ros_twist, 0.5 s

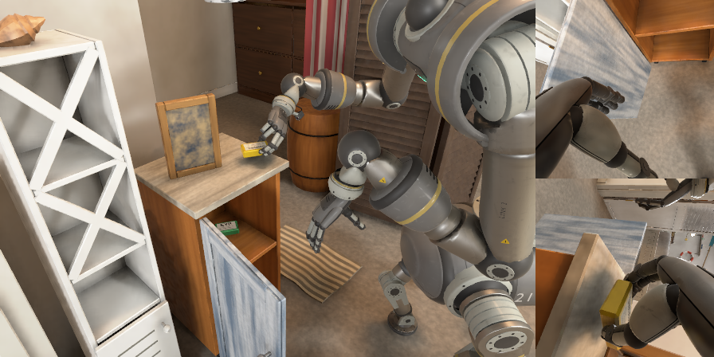R 616 -250 655, 72 17 -67, -23 97 0, 45, tips 14 12 104, 19 70 105, 5 69 105, -8 33 49, -18 33 44. L 461 70 610, -40 0 -92, -92 0 40, 81, tips 13 10 103, 18 -89 104, 3 -89 105, -11 -90 102, -24 -88 86. Camera 609 661 1115, -1 -85 -53, -100 2 -2

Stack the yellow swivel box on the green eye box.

right_twist: {linear: {x: 0.000, y: 0.000, z: 0.011}, angular: {x: 0.00, y: 0.00, z: 0.00}}
right_gripper: {position: 0.030}
right_thumb: {thumb_x: 0.000, thumb_y: 0.000, thumb_z: 0.000}
right_index: {index_x: 0.000, index_y: 0.000, index_z: 0.000}
right_middle: {middle_x: 0.000, middle_y: 0.000, middle_z: 0.000}
right_ring: {ring_x: -0.001, ring_y: 0.003, ring_z: -0.005}
right_little: {little_x: -0.001, little_y: 0.004, little_z: -0.001}
left_twist: {linear: {x: 0.000, y: 0.000, z: 0.000}, angular: {x: 0.00, y: 0.00, z: 0.00}}
left_gripper: {position: 0.081}
left_thumb: {thumb_x: 0.000, thumb_y: 0.000, thumb_z: 0.000}
left_index: {index_x: 0.000, index_y: 0.000, index_z: 0.000}
left_middle: {middle_x: 0.000, middle_y: 0.000, middle_z: 0.000}
left_ring: {ring_x: 0.000, ring_y: 0.000, ring_z: 0.000}
left_little: {little_x: 0.000, little_y: 0.000, little_z: 0.000}
